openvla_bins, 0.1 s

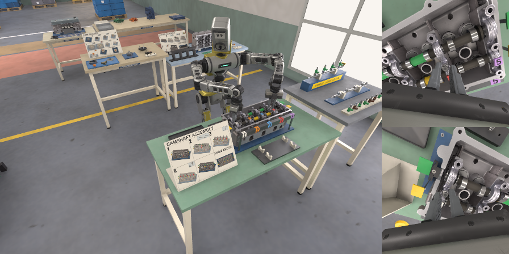R 290 -57 1426, 2 78 62, 45 -57 69, 18. L 577 -155 1538, 2 78 62, 98 9 -15, 18. Base. Camera 1042, -3 -78 -62

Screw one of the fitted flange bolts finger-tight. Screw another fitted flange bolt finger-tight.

127 128 128 127 94 101 41 128 128 128 127 92 102 41 128 128 128
